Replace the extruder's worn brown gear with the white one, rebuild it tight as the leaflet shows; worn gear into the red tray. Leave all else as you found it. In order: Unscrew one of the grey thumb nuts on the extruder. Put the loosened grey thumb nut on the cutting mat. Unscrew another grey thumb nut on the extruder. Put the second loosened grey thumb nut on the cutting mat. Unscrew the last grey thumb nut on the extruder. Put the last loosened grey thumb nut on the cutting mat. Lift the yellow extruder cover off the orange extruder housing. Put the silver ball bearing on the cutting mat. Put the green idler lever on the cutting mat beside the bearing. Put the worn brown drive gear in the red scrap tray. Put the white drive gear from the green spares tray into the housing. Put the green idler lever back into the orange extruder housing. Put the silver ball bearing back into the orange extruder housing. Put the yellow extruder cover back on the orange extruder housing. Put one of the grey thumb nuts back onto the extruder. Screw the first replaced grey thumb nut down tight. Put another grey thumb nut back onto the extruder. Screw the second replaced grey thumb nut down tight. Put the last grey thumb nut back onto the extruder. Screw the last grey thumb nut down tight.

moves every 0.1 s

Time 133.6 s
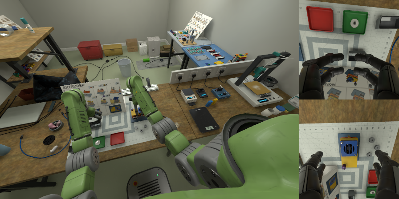C551 R476665361500600500522500402126t518426647i518573647m482574646r482426646e516620297 L402664333500600500404500473022t518519631i518481630m482481630r482518630e431624265

R501500499t500509500i500494500m500494500r500507500
R501502499t500513500i500488500m500488500r500513500
R501505499i500488500m500488500r500512500
R501508499t500508500i500489500m500489500r500511500
R501510499t500505500i500489500m500488500r500512500
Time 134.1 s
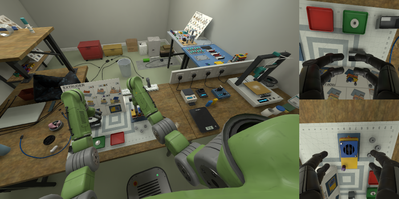C551 R476667361500600500522500402104t518440647i518560647m482560647r482440647e516621297 L402664333500600500404500473022t518519631i518481630m482481630r482518630e431624265

R501511499t500505500i500488500m500488500r500512500
R501510499t500505500i500489500m500489500r500511500
R501511499t500507500i500489500m500488500r500511500
R501510499t500508500i500495500m500495500r500505500
R501511499t500508500i500495500m500495500r500505500
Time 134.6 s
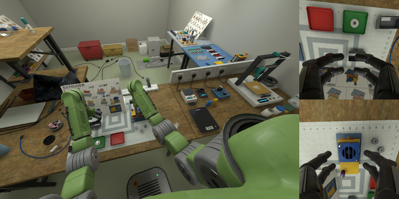C551 R476673361500600500522500402079t518450647i518544647m482544647r482456647e516624296 L402664333500600500404500473022t518519631i518481630m482481630r482518630e431624265

R501509499t500509500i500497500
R501507499t500499500i500495500m500495500r500505500
R501503499t500502500i500489499m500489499r500511499
Rt500502500i500499500m500499500r500501500
R501500499i500498500m500498500r500502500
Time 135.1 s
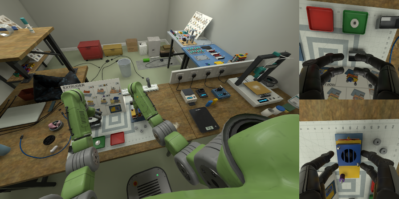C551 R476676361500600500522500402064t518456647i518536646m482536646r482464646e517625296 L402664333500600500404500473022t518519631i518481630m482481630r482518630e431624265

Rt500503499i500505500m500505500r500495500
hold
Rt500501500r500497500
hold
hold
Rt500505500i500495500m500495500r500505500
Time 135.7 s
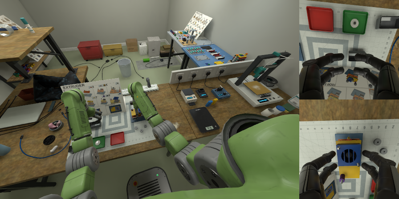C551 R476677361500600500522500402066t518459647i518541646m482541646r482459647e517625296 L402664333500600500404500473022t518519631i518481630m482481630r482518630e431624265

hold
Rt500505500i500495500m500495500r500505500
Rt500505500i500495500m500495500r500505500
Rt500505500i500495500m500495500r500505500
Rt500502500i500498500m500498500r500502500
Rt500505499i500493499m500493499r500507499
Rt500508498i500487498m500487498r500512498
Rt500510498i500485497m500485497r500514497
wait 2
Rt500509498i500488498m500488498r500512498
R501498499t500508498
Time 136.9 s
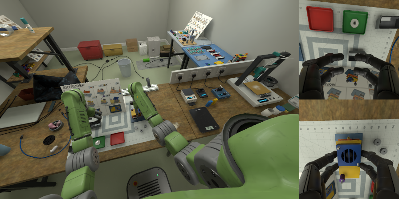C551 R476677361500600500522500402053t518466647i518535646m482535646r482466646e517625296 L402664333500600500404500473022t518519631i518481630m482481630r482518630e431624265

R501496499i500489498m500489498r500511498
R501494499
R501489499t500507499r500510498
R501485499i500490498m500490498
R500482499
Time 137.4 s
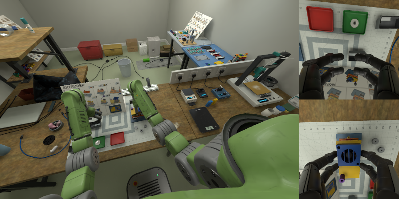C551 R476672361500600500522500402054t518465646i518535646m482535646r482465646e516624296 L402664333500600500404500473022t518519631i518481630m482481630r482518630e431624265

R501483499
R501487499
R501492499
R501495499
hold
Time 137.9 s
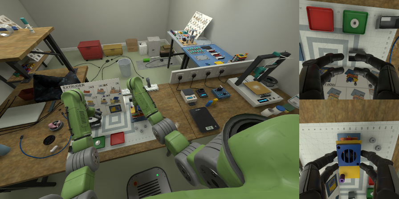C551 R476667361500600500522500402054t518465646i518535646m482535646r482465646e516621296 L402664333500600500404500473022t518519631i518481630m482481630r482518630e431624265

hold
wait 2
R503499499
R507499500
R518499502 L503499500
R528498503 L507500502
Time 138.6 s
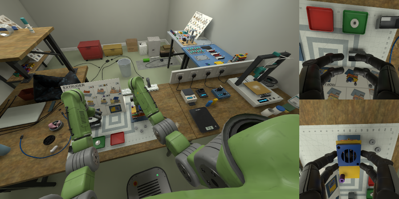C551 R480667362500600500522500402054t518465646i518535646m482535646r482465646e518621296 L402664333500600500404500473022t518519631i518481630m482481630r482518630e431624265

R538497505 L516500506e504498504
R545497505 L525500510501500499500e507497505
R548497506 L534501515501500498500
R547499506 L540503518
R542501505 L542502519501500498500
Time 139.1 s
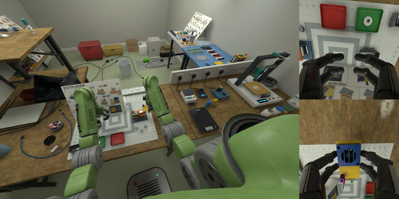C551 R501667365499600500522500402054t518465646i518535646m482535646r482465646e527623294 L416666340502600500404502473022t518519631i518481630m482481630r482518630e435625268

R538504504 L542503519
R533510502 L541503519501500498500
R531518500 L542502519501500498500
R529522499 L542502519501500497500
R528524499 L542502519
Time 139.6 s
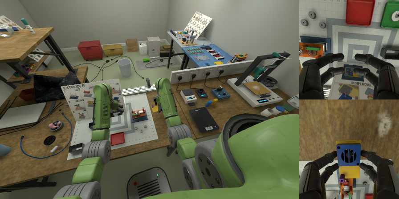C551 R519674366499600500522500402054t518465646i518535646m482535646r482465646e534626292 L438668350505600501404505473022t518519631i518481630m482481630r482518630e442625275

R528525499 L541502519502500498500
R528524499 L541502518502500498500
R526522499 L541502518501500497500
R522519499 L540502518
R514512499 L535501516502500498500
